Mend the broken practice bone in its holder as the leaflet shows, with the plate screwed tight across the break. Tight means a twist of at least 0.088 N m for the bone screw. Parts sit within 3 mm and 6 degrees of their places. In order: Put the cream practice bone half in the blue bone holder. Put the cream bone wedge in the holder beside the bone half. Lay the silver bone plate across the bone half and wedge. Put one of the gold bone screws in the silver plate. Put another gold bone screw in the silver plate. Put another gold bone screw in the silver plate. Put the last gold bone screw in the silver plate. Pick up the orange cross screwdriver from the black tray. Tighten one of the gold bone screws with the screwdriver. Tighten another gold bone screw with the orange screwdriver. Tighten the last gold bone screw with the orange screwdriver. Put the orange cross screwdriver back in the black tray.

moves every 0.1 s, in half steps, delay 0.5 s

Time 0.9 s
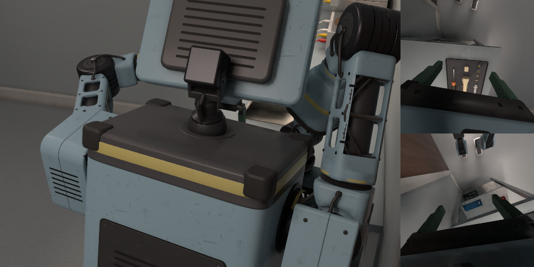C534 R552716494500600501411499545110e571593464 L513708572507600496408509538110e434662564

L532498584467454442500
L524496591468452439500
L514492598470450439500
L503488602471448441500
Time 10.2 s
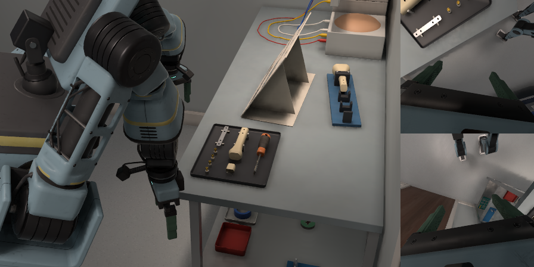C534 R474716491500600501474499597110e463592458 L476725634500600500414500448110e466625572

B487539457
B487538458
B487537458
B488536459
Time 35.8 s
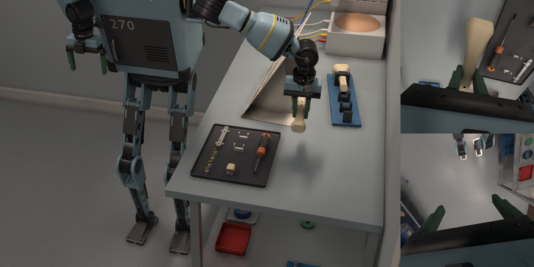C534 R401716680501600499596499471110e377592706 L582728623500600500403500523025e515639633

L569496595
L562498598500498500500
L552502602500496500500
L545504605
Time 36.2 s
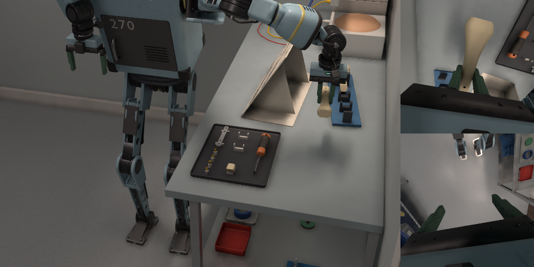C534 R401716680501600499596499471110e377592706 L602725638500600500402500521025e534639638

L537506609500498500500
L528506613500496500500
L516508615
L506510613502498500500
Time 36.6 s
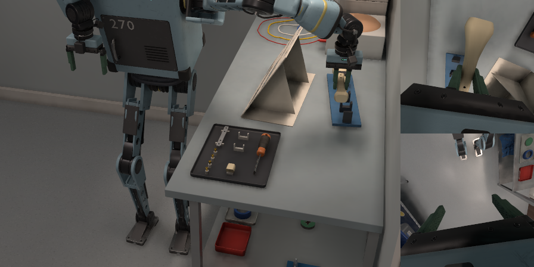C534 R401716680501600499596499471110e377592706 L617724660500600500402500519025e549639646

L495510603502496500500
L490510585
L488508563500498500500
L490504543
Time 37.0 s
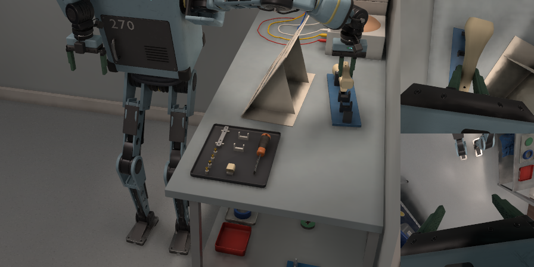C534 R401716680501600499596499471110e377592706 L625726685500600499401500516025e562640655

L494502522
hold
hold
L503504485
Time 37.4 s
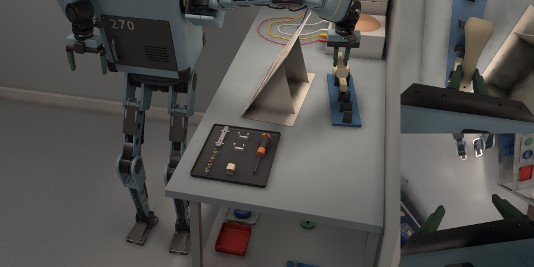C534 R401716681501600499596499471110e377592706 L624728706500600500401500514025e568642662

L508510470
L514520448
L519530429
L521544417
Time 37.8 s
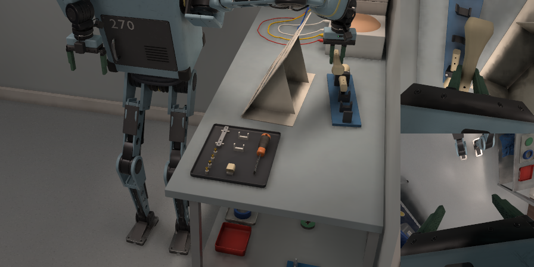C534 R401716680501600499596499471110e377592706 L623729710500600500401500514025e569642663

L521558417
L515564440
L509562464
L505554483
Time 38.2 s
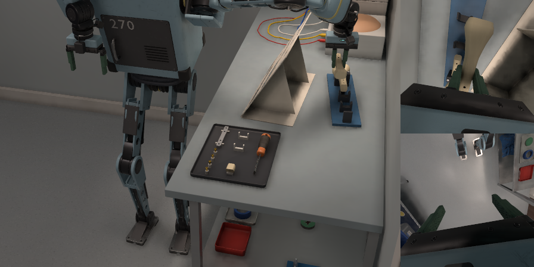C534 R401716681501600499596499471110e377592706 L625732701500600500401500514025e568643661

L501544496
L500534500
L498524500
L500516500
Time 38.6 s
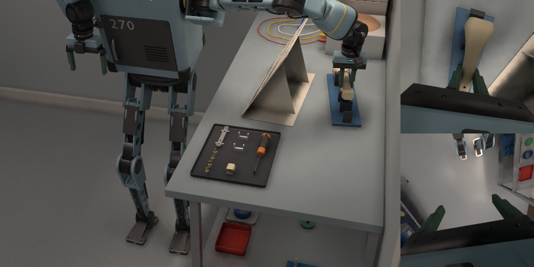C534 R401716680501600499596499471110e377592706 L629745686500600500401500514025e569649661

L500512500
L500508500500498500500
L500504500
hold
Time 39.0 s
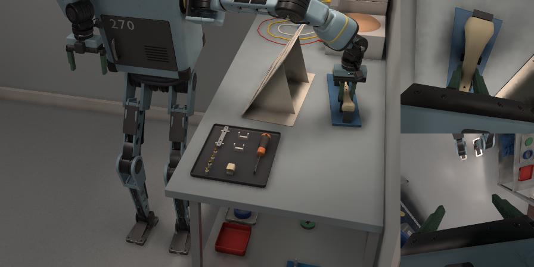C534 R401716681501600499596499471110e377592706 L629754685500600500401500514025e572652663

hold
L500504500500500500517
hold
hold
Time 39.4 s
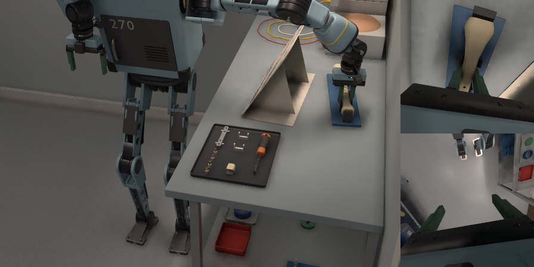C534 R401716681501600499596499471110e377592706 L629756685500600500401500513024e572653663

hold
L500484500
L500456500
L496432480
L490420451
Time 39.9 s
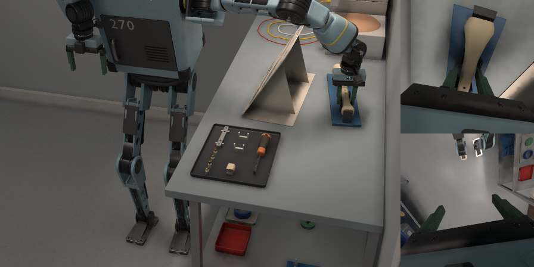C534 R401716680501600499596499471110e377592706 L629757685500600500401500514041e572653664

L476426427500502500500
L451442414e430466442
L432458409500504500500
L419470410
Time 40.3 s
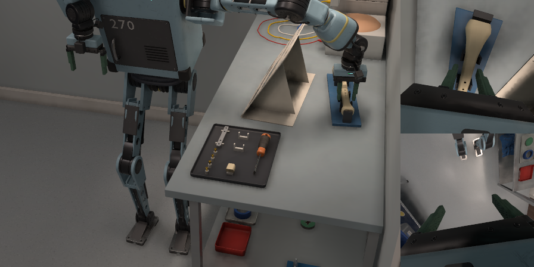C534 R401716681501600499596499471110e377592706 L629748683500600500401500514041e569649660

L413480411500504502500
L410488414500504502500
L408492416
L407496418500504500500
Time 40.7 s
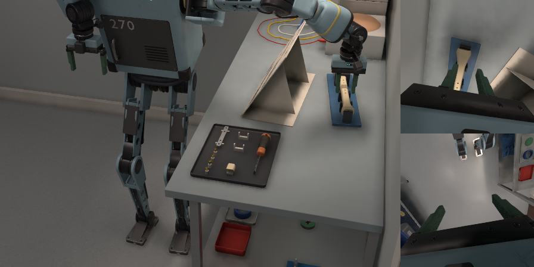C534 R401716680500600499596499471110e377593706 L619735665501600500401501515041e554641648

L405500421
L405504421500504500500
L404506423
L402510423500504502500
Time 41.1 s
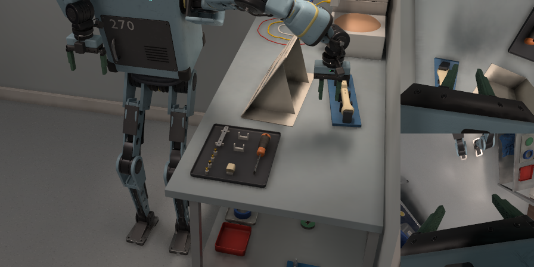C534 R401716680500600499596499471110e377592706 L599731646500600500402500518041e534635639

L400512426
L398514428500504500500
L399518432
L397522432498504500500
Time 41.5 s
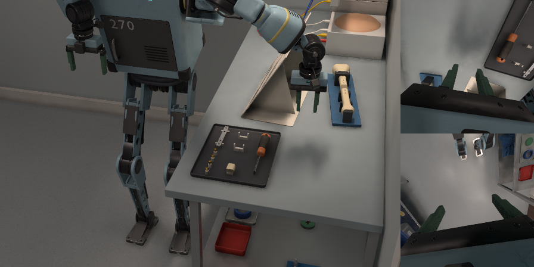C534 R401716680500600499596499471110e377592706 L578732628501600500402501520041e513634634

L396524435
L397528441500504500500
L398532448
L408534459500504502500
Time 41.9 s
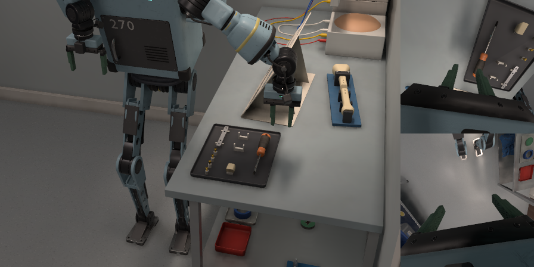C534 R401716680500600499596499471110e377592706 L555735612501600501403501523041e494637634

L427530469
L450522481498502500500
L472514491
L489506496
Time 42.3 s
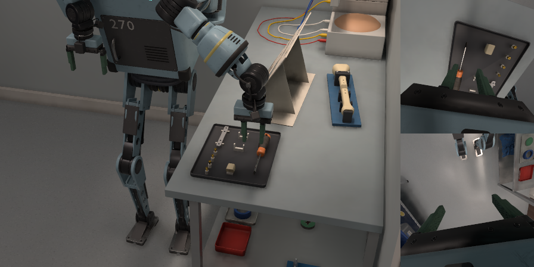C534 R401716680501600499596499471110e377592706 L532741598501600501403501526041e479644636

hold
hold
hold
L502512502
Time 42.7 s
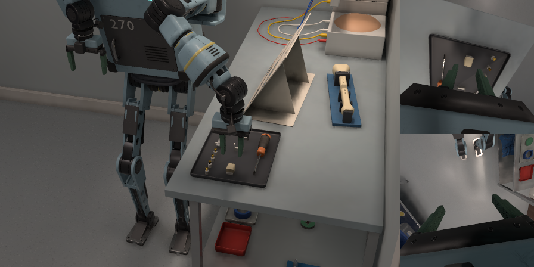C534 R401716680501600499596499471110e377592706 L520746594500600500404500527041e472648637

L502526502
L502540502
L502546502
L500542502
L500530502
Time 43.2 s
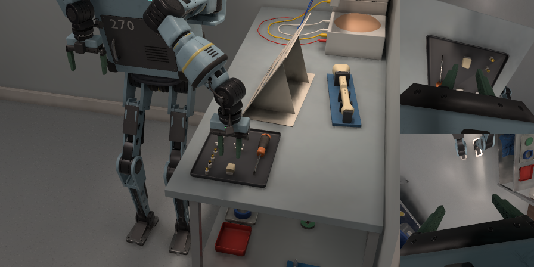C534 R401716680501600499596499471110e377592706 L520747593500600500404500527041e473649637

L500520500
L500514500
L500510500
L500506500
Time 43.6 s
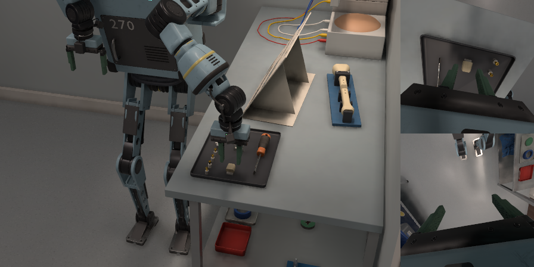C534 R401716680501600499596499471110e377592706 L520756594500600500404500527041e474655635

hold
hold
L500500500500498500495
hold
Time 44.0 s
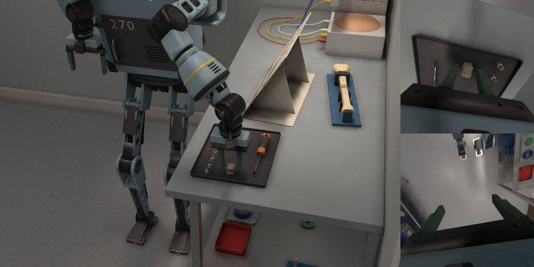C534 R401716680501600499596499471110e377592706 L520760594500600500404500527041e475657635

L500500500500500500495
hold
L500500500500500500495
hold
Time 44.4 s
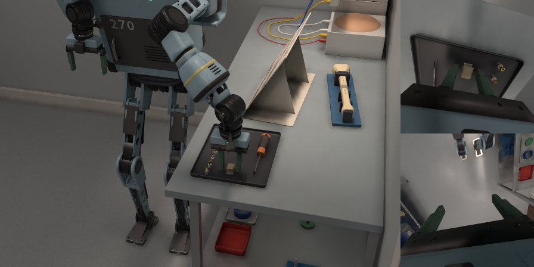C534 R401716680501600499596499471110e377592706 L520760594500600500404500527036e475657635

L500500500500500500495
hold
hold
hold
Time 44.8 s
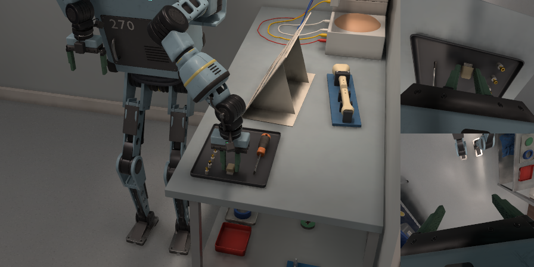C534 R401716680501600499596499471110e377592706 L520760594500600500404500527026e475657635

L500500500500500500495
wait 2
L500496500
L500488500
L500478500e500480502
L504470497
L524462487
L551456478
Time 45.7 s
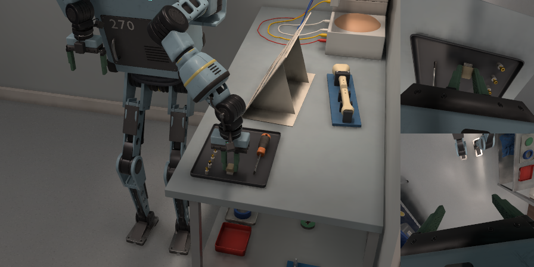C534 R401716680501600499596499471110e377592706 L520760594500600500404500527025e475657635

L581452484500498500500
L600452501500496500500
L608458522
L608466540500498500500
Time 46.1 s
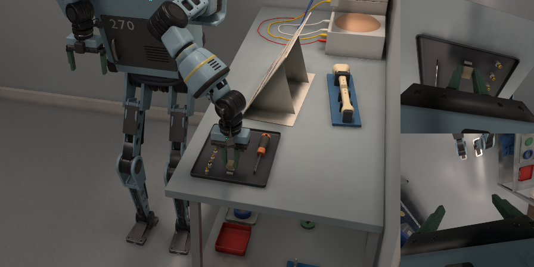C534 R401716681501600499596499471110e377592706 L521755593500600500404500527025e476653635

L606476555
L604480561500496500500
L601486568
L595488571502498500500
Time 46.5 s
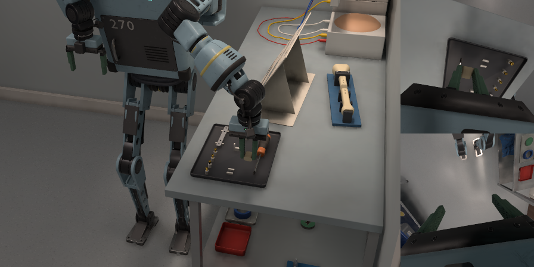C534 R401716680501600499596499471110e377592706 L540744592500600500403500525025e489648632

L594492577502498500500
L593494580500496500500e580482513
L587496583e576486516
L586496587500498500500e577494518
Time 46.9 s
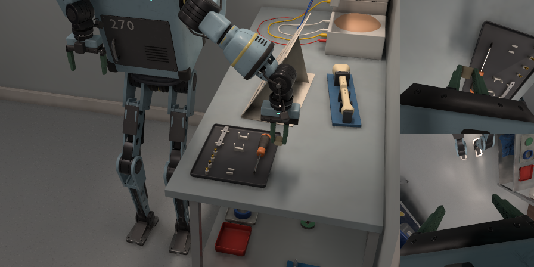C534 R401716680501600499596499471110e377592706 L563739604500600500403500523025e504644631

L582500588500498500500
L580502588502496498500
L579500593
L576502595500498500500
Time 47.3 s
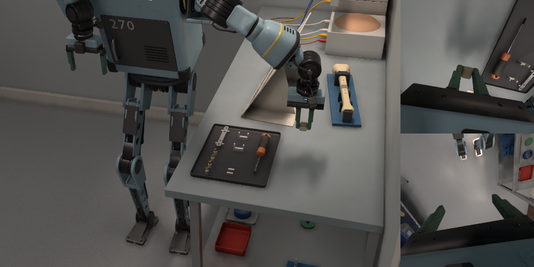C534 R401716680501600499596499471110e377592706 L584737622500600500402500521025e522641633

L572506598500496500500
L568508601500496500500
L564508602
L559510605500498500500
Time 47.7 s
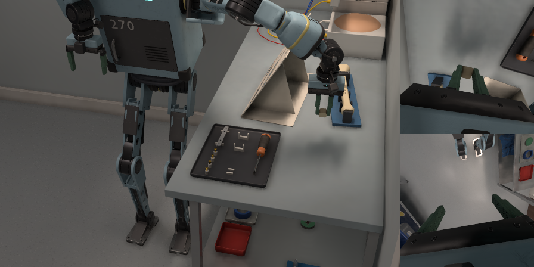C534 R401716680501600499596499471110e377592706 L602738642500600500402500519025e539641639

L553510606
L545512607500496498500
L534512601
L523512589500498500500
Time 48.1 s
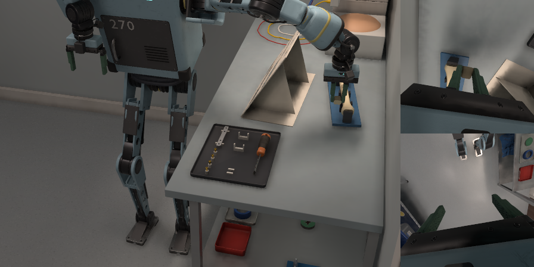C534 R401716680501600499596499471110e377593706 L618739664500600500401500517025e556644649

L511510567500498500500
L504506544
L500502522502498500500
hold
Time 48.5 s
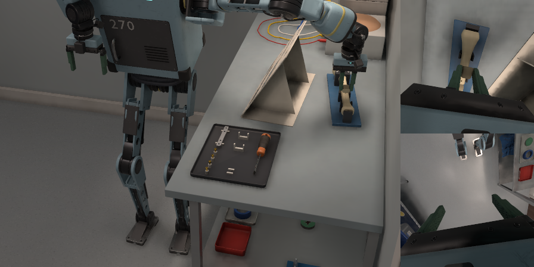C534 R401716680501600499596499471110e377593706 L629742688500600500401500515025e569648661

L500500500
hold
L500504502
L502516510
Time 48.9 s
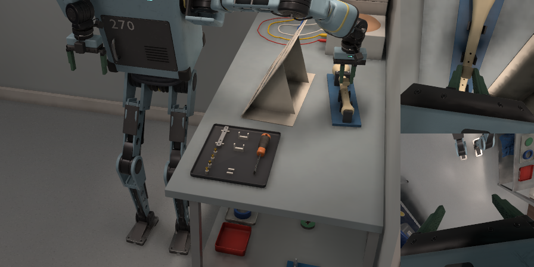C534 R401716681501600499596499471110e377593706 L631743701500600500401500514025e573651666

L501528518
L501530514
L501526504
L500522498
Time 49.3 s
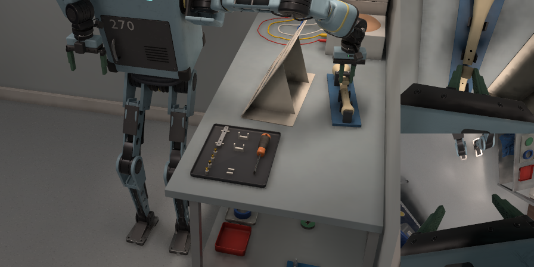C534 R401716680501600499596499471110e377593706 L631744701500600500401500513025e573651666

L500514498
L500508500
L500506502
L500504500
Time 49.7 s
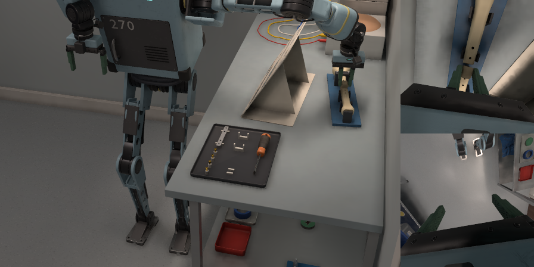C534 R401716681501600499596499471110e377592706 L631750704500600500401500513025e576653669

hold
hold
L500502498498500500511
hold
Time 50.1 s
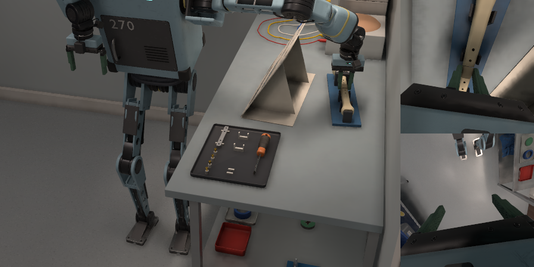C534 R401716681501600499596499471110e377592706 L631752704500600500401500513025e576654670

L500500500
hold
L500492500
L500476500
L492470479
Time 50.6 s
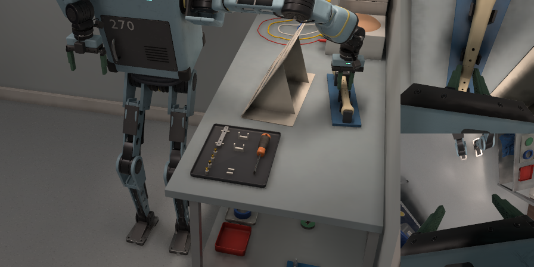C534 R401716681501600499596499471110e377593706 L631752704500600500401500513036e577654670

L479474443500502500500
L464478411
L458480398502502500500
L453480395502504500495
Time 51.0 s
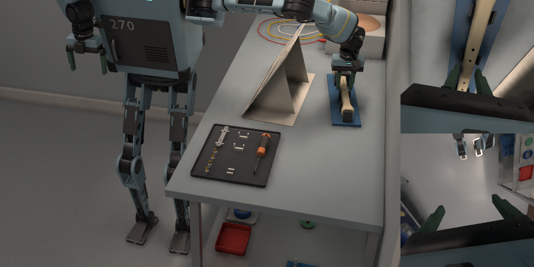C534 R401716681501600499596499471110e377593706 L631751704500600500401500513036e576653669

L451480393
L447480394500504500497e431478446
L445482397e427484449
L439484398500502502500e426484455
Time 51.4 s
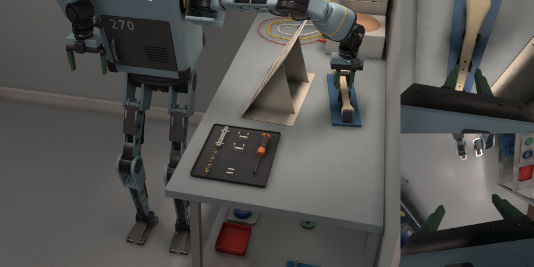C534 R401716681500600499596499471110e377592706 L626745689500600500401500514036e567646658

L434486401500504502500e427486461
L427488406e419488463
L420492414498502500500
L410498424498504500500
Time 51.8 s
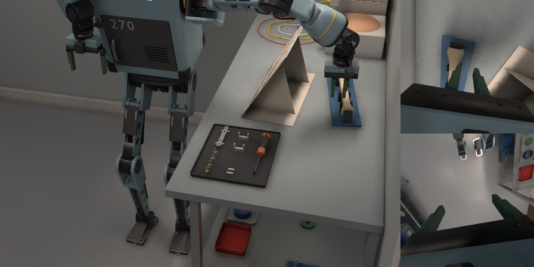C534 R401716681500600499596499471110e377592706 L615741666501600500401501517027e551641646

L402502437500504500500
L393506451
L386510467500504500500
L383514486
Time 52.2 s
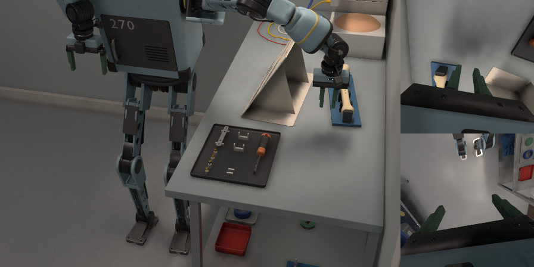C534 R401716680500600499596499471110e377592706 L599738644500600500402500519027e533638638

L384516500500504500500
L384516510
L383516519500502502500
L385516524500504502500
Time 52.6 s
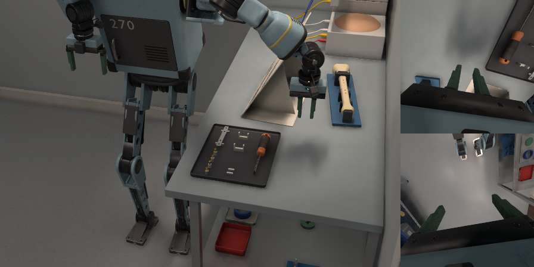C534 R401716680500600499596499471110e377592706 L577739631500600500402500521027e513635634

L385514528e407498522
L392512529500504500500e401508527
L403512527e412506529
L423508521500502502500e438496528
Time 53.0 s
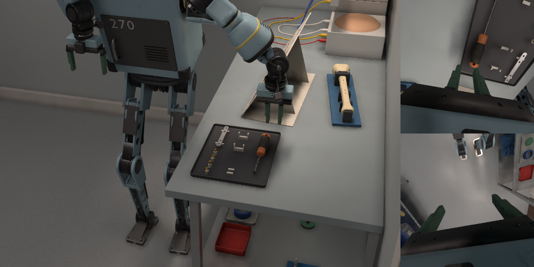C534 R401716680500600499596499471110e377592706 L550742632501600500403501524027e494631636

L446506517500502502500
L469500508
L487506507
hold
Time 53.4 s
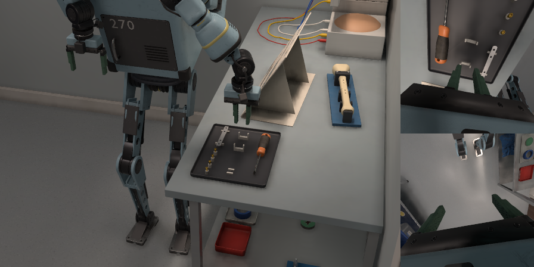C534 R401716680500600499596499471110e377592706 L526745638501600500404501527027e474631642

hold
hold
L500516500
L500532500
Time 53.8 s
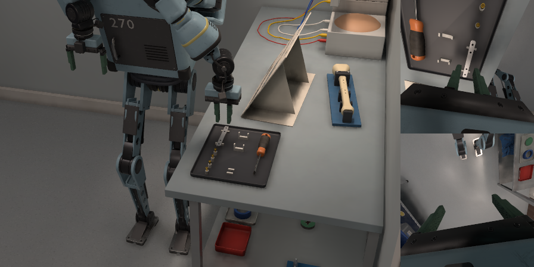C534 R401716681501600499596499471110e378592705 L515746641500600500404500527027e468630646

L500544500
L500550500e506544478
L500544500
L500532500
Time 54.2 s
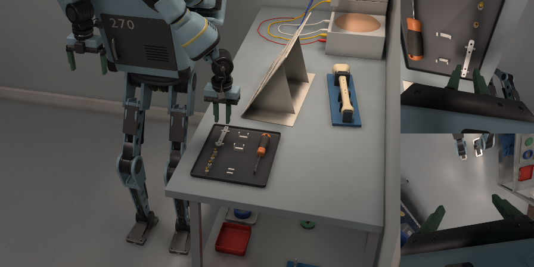C534 R401716681501600499596499471110e377592706 L515747641500600500404500528027e468631645

L500518498
L500514500
L500510500
L500506500
